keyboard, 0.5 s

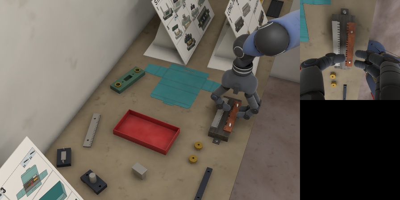R 269 919 897, 0 100 -1, 92 0 -39, 24, tips 0 -24 158, 15 22 160, -15 22 160. Base. Camera 987, -1 69 72, 100 1 0

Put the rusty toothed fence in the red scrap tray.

> d5 f22 w12
